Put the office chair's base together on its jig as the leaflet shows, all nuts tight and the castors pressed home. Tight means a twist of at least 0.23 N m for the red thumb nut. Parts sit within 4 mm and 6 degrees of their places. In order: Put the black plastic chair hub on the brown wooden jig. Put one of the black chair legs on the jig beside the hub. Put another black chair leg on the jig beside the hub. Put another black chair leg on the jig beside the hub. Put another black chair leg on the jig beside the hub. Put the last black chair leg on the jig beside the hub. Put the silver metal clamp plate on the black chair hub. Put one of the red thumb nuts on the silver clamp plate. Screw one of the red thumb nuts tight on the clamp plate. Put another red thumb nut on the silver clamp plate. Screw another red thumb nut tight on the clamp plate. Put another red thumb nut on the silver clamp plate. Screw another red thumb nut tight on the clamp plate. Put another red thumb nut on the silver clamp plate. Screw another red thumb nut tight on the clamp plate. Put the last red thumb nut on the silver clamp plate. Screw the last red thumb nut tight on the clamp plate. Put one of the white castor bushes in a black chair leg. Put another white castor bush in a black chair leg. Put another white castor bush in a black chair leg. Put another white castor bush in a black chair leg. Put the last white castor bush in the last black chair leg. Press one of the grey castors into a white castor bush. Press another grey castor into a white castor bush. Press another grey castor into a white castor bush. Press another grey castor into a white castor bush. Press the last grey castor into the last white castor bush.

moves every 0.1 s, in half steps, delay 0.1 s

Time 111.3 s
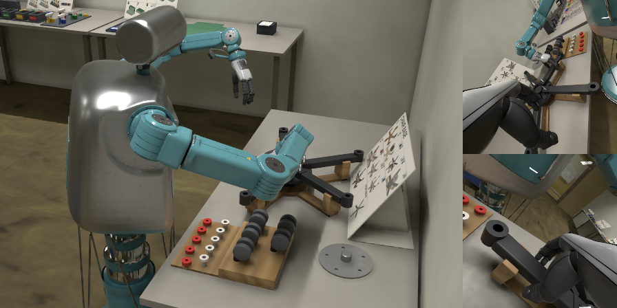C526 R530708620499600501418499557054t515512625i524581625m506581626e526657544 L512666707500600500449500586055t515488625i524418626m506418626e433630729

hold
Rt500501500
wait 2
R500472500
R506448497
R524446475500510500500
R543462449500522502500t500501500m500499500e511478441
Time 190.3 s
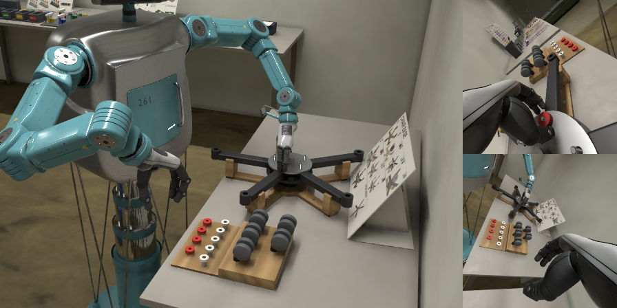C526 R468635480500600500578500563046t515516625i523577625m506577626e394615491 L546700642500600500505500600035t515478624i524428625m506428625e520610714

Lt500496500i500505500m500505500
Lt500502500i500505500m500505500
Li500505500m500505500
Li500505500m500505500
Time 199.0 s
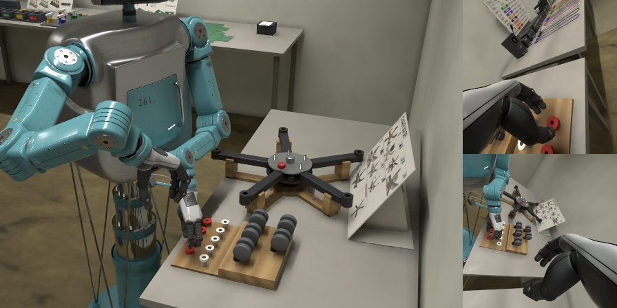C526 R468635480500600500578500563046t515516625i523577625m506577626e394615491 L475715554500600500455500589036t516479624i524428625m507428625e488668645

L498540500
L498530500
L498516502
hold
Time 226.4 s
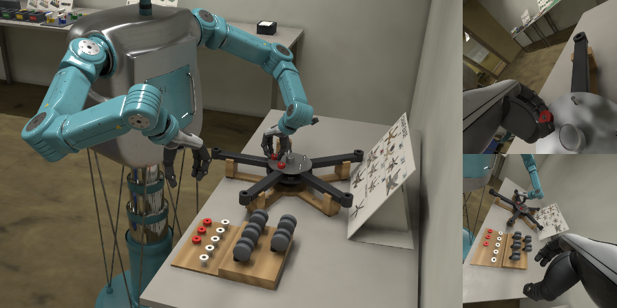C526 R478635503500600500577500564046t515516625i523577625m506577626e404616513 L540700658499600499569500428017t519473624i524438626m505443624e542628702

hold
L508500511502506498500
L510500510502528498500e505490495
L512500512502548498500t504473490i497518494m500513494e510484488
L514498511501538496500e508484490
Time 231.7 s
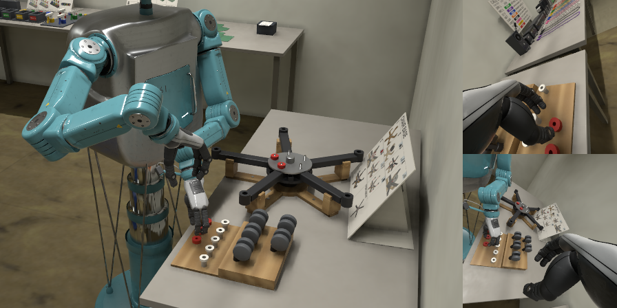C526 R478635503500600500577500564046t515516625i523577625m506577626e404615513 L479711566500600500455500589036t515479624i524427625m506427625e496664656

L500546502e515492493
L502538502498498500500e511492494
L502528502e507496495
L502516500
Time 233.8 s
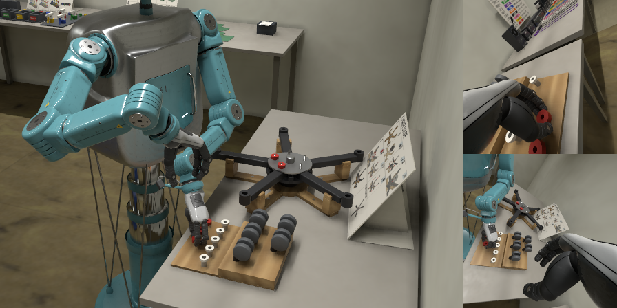C526 R478635503500600500577500564046t515516625i523577625m506577626e404616513 L479723566500600499454500589020t515472624i524436625m507436625e499662654

hold
hold
L503474504500498498500e514494499
L508446509500494498500e527490501
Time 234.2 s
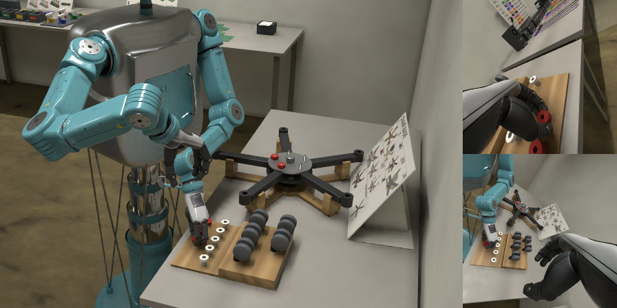C526 R478635503500600500577500564046t515516625i523577625m506577626e404616513 L479722566500600499454500589021t515472625i524436625m507436625e499662654

L523430522500488500500e535492514
L540428539500482502500t500491497e536496528
L560432556500474500500t500490497i499505499m499504498e539498543
L572440570502468500500t500489497m499505498e541498553
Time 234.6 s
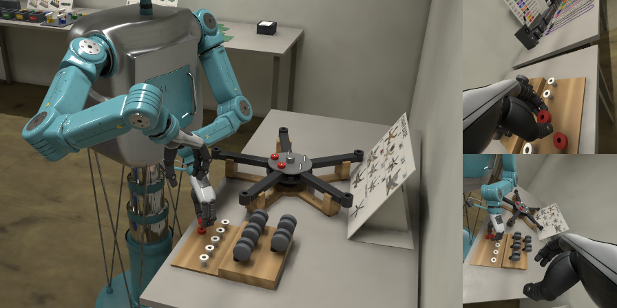C526 R478635503500600500577500564046t515516625i523577625m506577626e404616513 L485708572500600499445501584020t515472624i524436625m507436625e506660658

L582450578502466500500e540498562
L589456583500464500500e537496566
L592462584500462500500e534494569
L592470584502460500500e529490568
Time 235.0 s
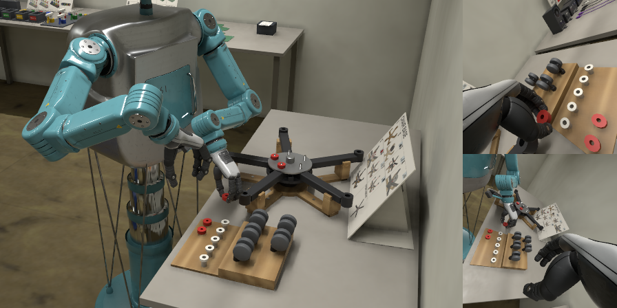C526 R478635503500600500577500564046t515516625i523577625m506577626e404616513 L503697589500600498426501567020t515471624i524436626m506436625e514660671

L592476586502458500500e527488568
L596478585500458500500e525484568
L596478587500458500500e524480571
L597482589502460500500e522476571
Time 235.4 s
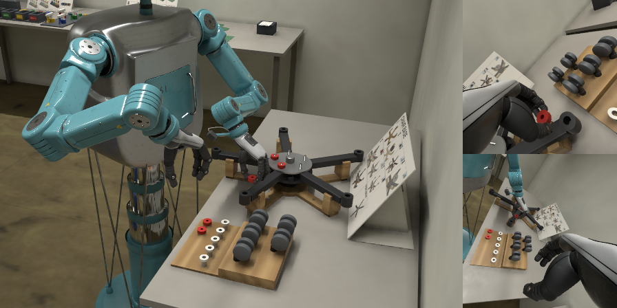C526 R478635503500600500577500564046t515516625i523577625m506577626e404616513 L523691607500600498409501542020t515471624i524436626m506436625e520657686

L595486590502462498500e518472572
L592490588500462500500t501492498m500504498e515470568
L591494582500464500500t501493499i499504499m500503499e512468565
L588498579500468500500e511468559
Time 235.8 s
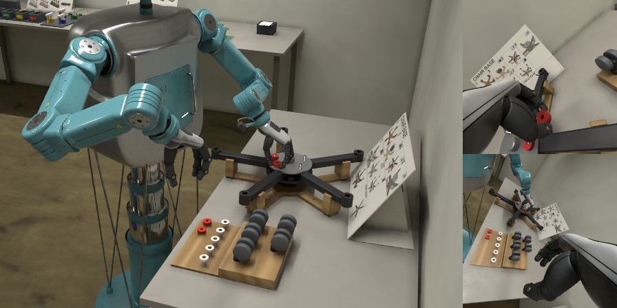C526 R478635503500600500577500564046t515516625i523577625m506577626e404615513 L542689625500600498401501515020t515471624i524436626m506437625e524651701

L579502572500474498500
L567508564500478498500
L552518549502484500500
L539526533502488500500
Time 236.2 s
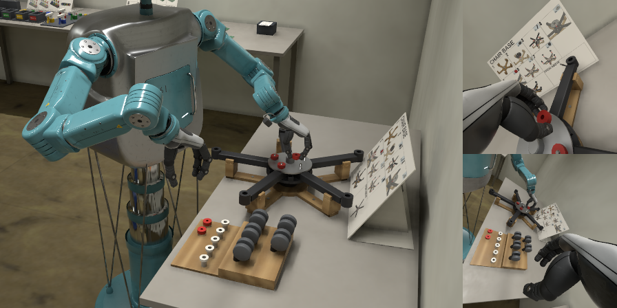C526 R478635503500600500577500564046t515516625i523577625m506577626e404616513 L558690640501600498400501497021t515472625i524436626m506436625e526645713

L520520519
L507508507
hold
hold
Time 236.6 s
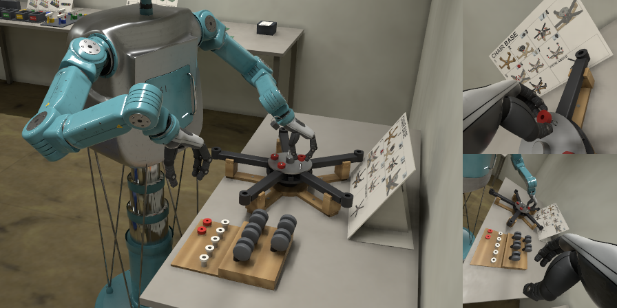C526 R478635503500600500577500564046t515516625i523577625m506577626e404616513 L562693643501600499400501493021t515472625i524436626m506436625e525644715

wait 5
L500500498
hold
L500500498
hold
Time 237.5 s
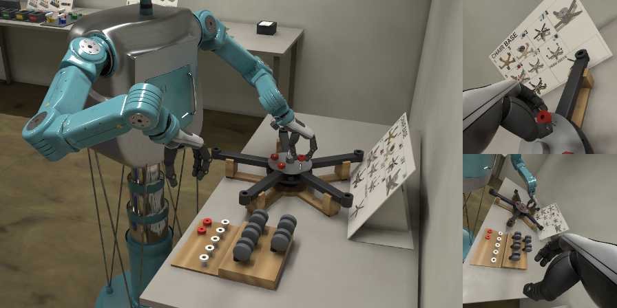C526 R478635503500600500577500564046t515516625i523577625m506577626e404616513 L562693643501600499400501493021t515472625i524436626m506436625e525644715

hold
L498506500496500501500
L498512498493500503500
L500512500
L500508500
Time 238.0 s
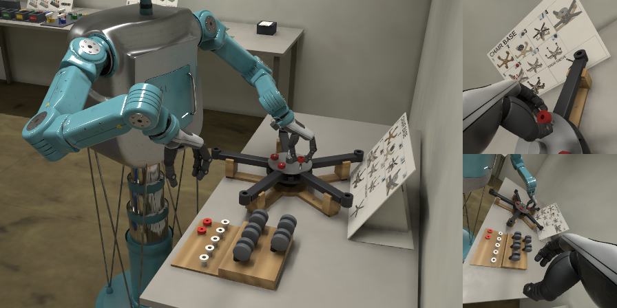C526 R478635503500600500577500564046t515516625i523577625m506577626e404616513 L562694642500600496400499493021t515472625i524436626m506436625e525645716

L500506500
L498506500
L500508500
L500508500t501492498i499505499m500504499
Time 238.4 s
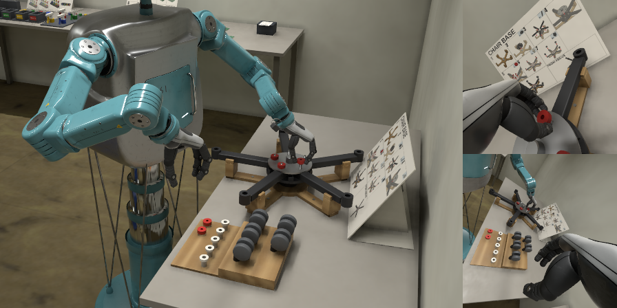C526 R478635503500600500577500564046t515516625i523577625m506577626e404616513 L562696643500600495400499493018t515470624i524437625m506437625e524645716

L500506500i499505499m500504499
hold
hold
Lt501492498
Lt501490497i499507498
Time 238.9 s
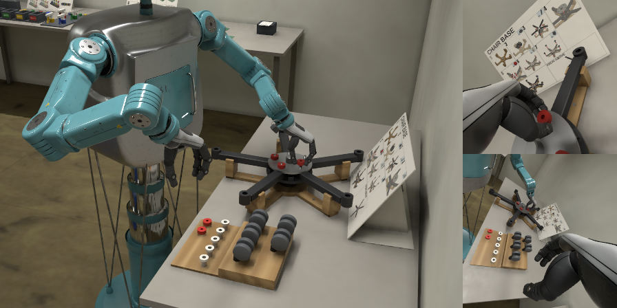C526 R478635503500600500577500564046t515516625i523577625m506577626e404616513 L562697643500600495400499493020t515471625i524436626m506437625e524645716

L500506498t501489497m500505498
L500510498
L498512500
L500512500500508500500
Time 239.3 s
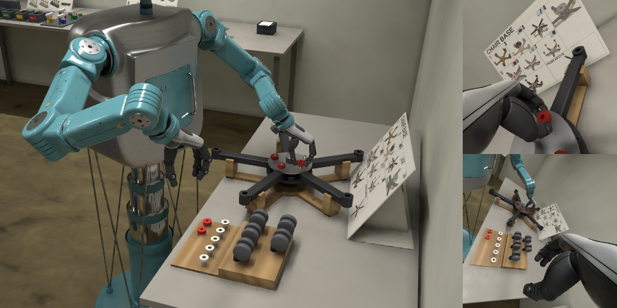C526 R478635503500600500577500564046t515516625i523577625m506577626e404616513 L562698643500600496400499493019t514471624i524436626m506437625e524646716

L500508498500548500500e509462537
L500504498500592500500e518428564
L500502498500612500500t502487497i499507498m500505498
L498502498498610500500
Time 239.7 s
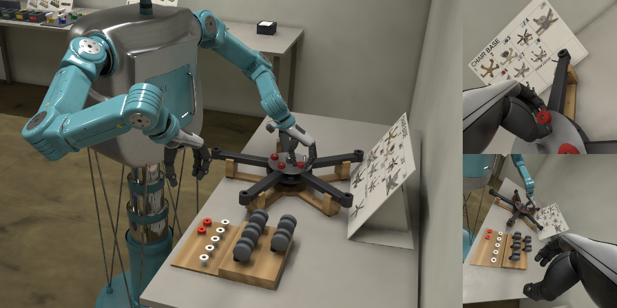C526 R478635503500600500577500564046t515516625i523577625m506577626e404615513 L562699643499600496404500527019t514471624i524436626m506437625e525638722

L498502498498594502500t502486496i499508497m500506498
L498502498498576502500t503485496i499509498m500507498e525450505
L498502498498568500500
L498502500500566500500i499509498
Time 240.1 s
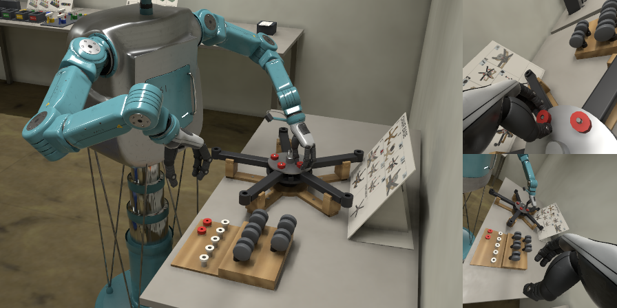C526 R478635503500600500577500564046t515516625i523577625m506577626e404616513 L562699642496600498443499582019t514471624i524437625m506437625e530625728

L498502500500564500500
L498504498500564500500
L498504498500564500500
L496502499500554502500t501491498i499505499m500503499
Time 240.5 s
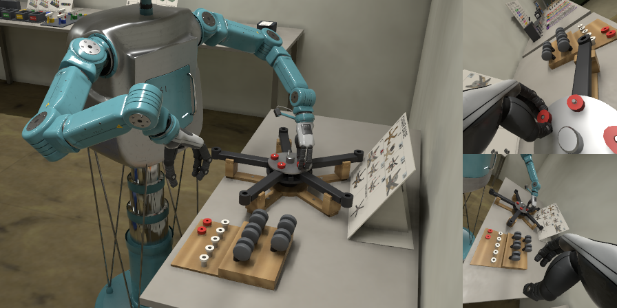C526 R478635503500600500577500564046t515516625i523577625m506577626e404616513 L562699642496600499480500598019t515471624i524437626m506438625e534622725

L496502499500530502500t500499500i500501500m500501500
Lt500501500i500499500m500499500
Lt500501500i500498500m500498500
Lt500501500i500497500m500497500
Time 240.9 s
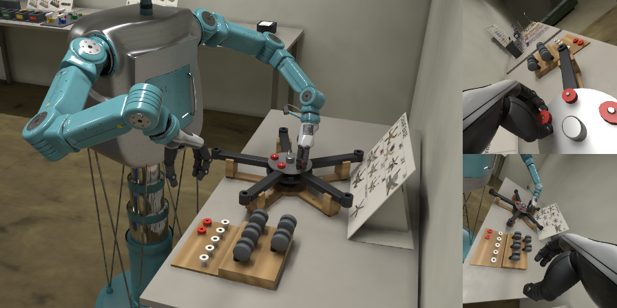C526 R478635503500600500577500564046t515516625i523577625m506577626e404616513 L562699642496600500510501599021t515473625i524436626m506438625e535624722

Lt500502500i500497500m500497500
Lt500507500i500492500m500491500
hold
Lt501503500i500496500m500495500
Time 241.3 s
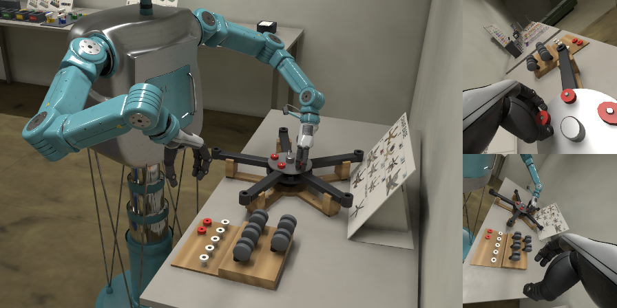C526 R478635503500600500577500564046t515516625i523577625m506577626e404616513 L562700642496600500511500599029t515476625i524432626m506433625e535624722

hold
hold
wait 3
L500486502499500496500t500501500i499499500m500499500
L500474502498500492500i499499499
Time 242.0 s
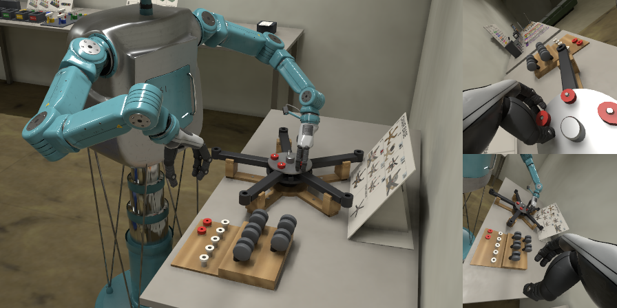C526 R478635503500600500577500564046t515516625i523577625m506577626e404616513 L562700642496600500511500599037t515479625i524427626m506428625e535624722

L500472498495496493500t500505500i500494500m500494500
L501476494489492498500t500501500i500499500m500499500
L500484492484488501500t500506500i500495500m500494500
L500490490480488502500t500502500i500499500m500499500
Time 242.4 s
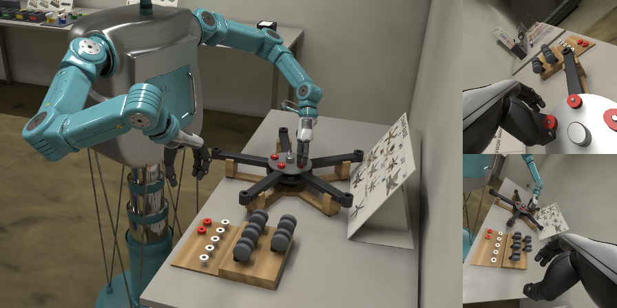C526 R478635503500600500577500564046t515516625i523577625m506577626e404616513 L562694641500600495507505600043t515482625i524424626m506424625e534621725

L500492490478488500500t500507500i500493500m500493500
L500494488478488500500t500501500i500499500m500499500
L500500488480488500500t500506500i500494500m500494500
L502508489482490499500t500510500i500490500m500490500
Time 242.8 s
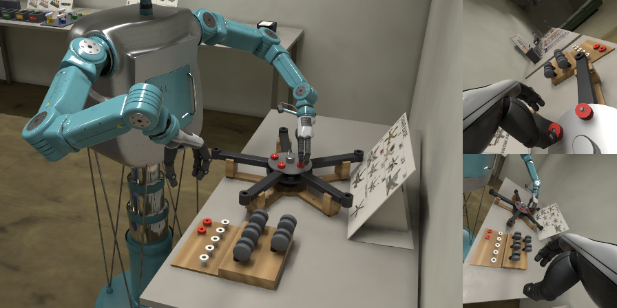C526 R478635503500600500577500564046t515516625i523577625m506577626e404616513 L562692638500598479498521598052t515487625i524420626m506419626e532621728

L502516491487494498500t500515500i500485500m500485500
L502522491t500515500i500486500m500486500
L513518485t500512499i500491499
L526508475
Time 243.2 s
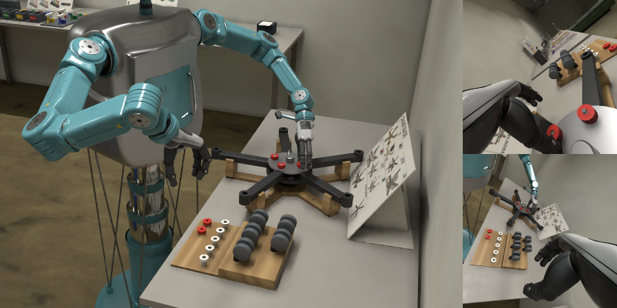C526 R478635503500600500577500564046t515516625i523577625m506577626e404616513 L563696636502596472494528596086t515504625i524403626m506403626e530624728

L524498467t500501500
L510498466t500499500
L494498467
L482500471t503495501
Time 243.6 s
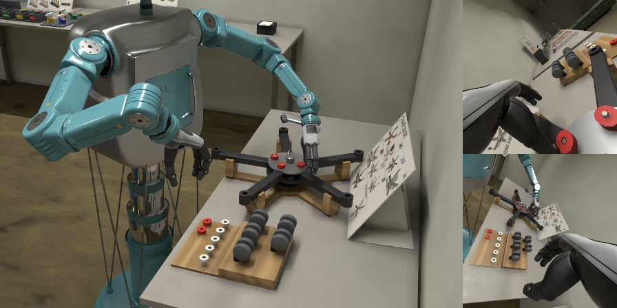C526 R478635503500600500577500564046t515516625i523577625m506577626e404616513 L567696630502596473494527596094t512510623i524401625m506401626e532628723

L472500481t505494502
L464500493t508494502e502486508
L463500507t511497501
L467500521t514502501
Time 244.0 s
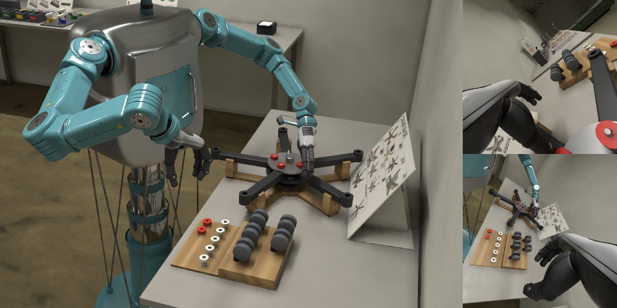C526 R479635503500600500577500564046t515516625i523577625m506577626e404616513 L562695626503596472495528596083t508499625i524401625m506401626e533628721

L484502534t511507499
L501504536t506509499
L516502530t501509498
L525502522t497507499
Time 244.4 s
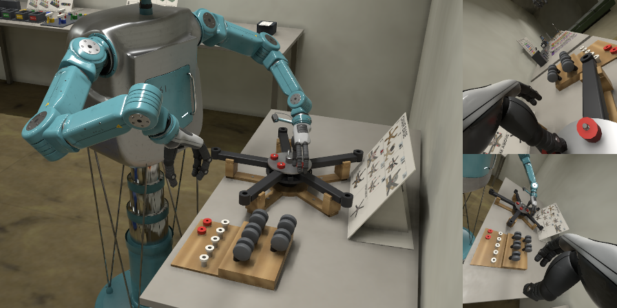C526 R478635503500600500577500564046t515516625i523577625m506577626e404615513 L560696632502596472494528596087t524503625i524401625m506401626e531625726

L532500506t495505499
L531498494t494502500
L523498481t493499500
L513498471t493496501
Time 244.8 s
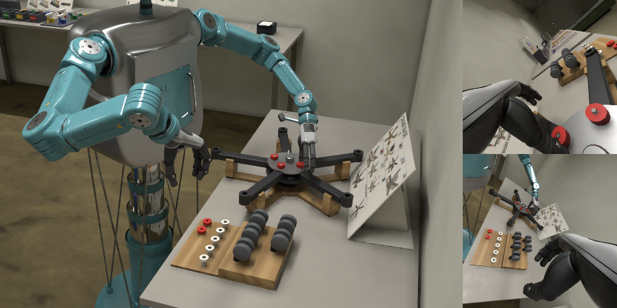C526 R478635503500600500577500564046t515516625i523577625m506577626e404615513 L565696634502596472494528596096t521512623i524401625m506401626e531626725

L496502468t496494501
L484500470t499492501
L472502481t502491502
L466502490t505493502
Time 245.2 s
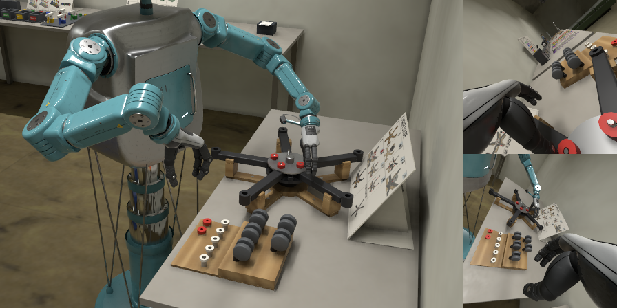C526 R479635503500600500577500564046t515516625i523577625m506577626e404615513 L565695627502596472495528596092t509508623i524401625m506401626e533628721

L465502507t508496501
L470502522500498502500t510501501
L484504532t509506500
L497504535t506510499
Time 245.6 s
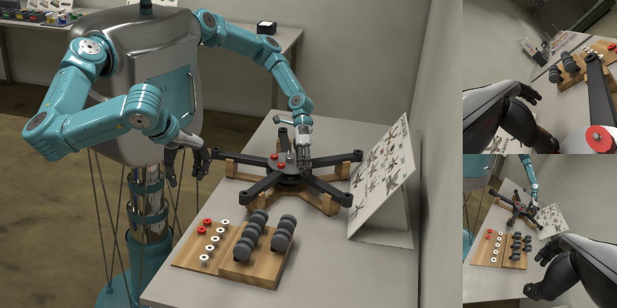C526 R478635503500600500577500564046t515516625i523577625m506577626e404615513 L560695628502596472494528596078t515494626i524401625m506401626e533627723

L512504532t502514498
L525504526t497514497
L533504512t493512497
L532502496t492508498
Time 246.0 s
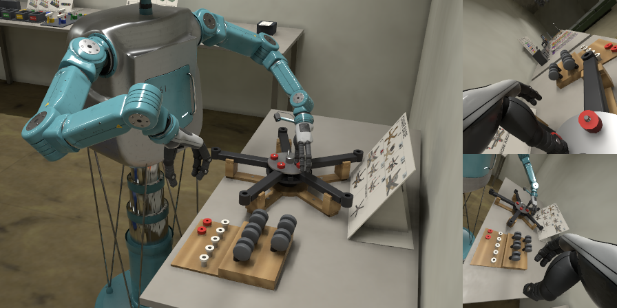C526 R478635503500600500577500564046t515516625i523577625m506577626e404615513 L562696634502596472494528596091t523507624i524401625m506401626e531626726

L525498481t491502499e514506477
L513500471t493498501
L498500470t496495501
L485500472t499493502
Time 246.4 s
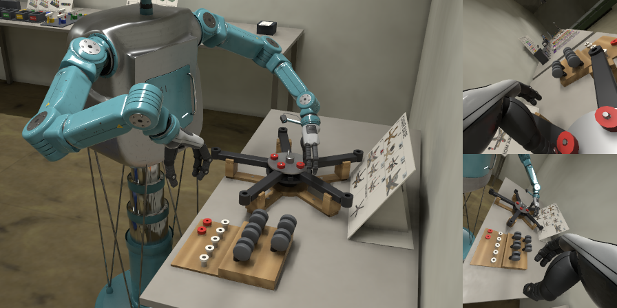C526 R478635503500600500577500564046t515516625i523577625m506577626e404616513 L567696630502596472494528596096t512514622i524401625m506401626e533627722

L474500483t503492502
L466500492t506492503
L467502506t510494503
L467502519t515497502
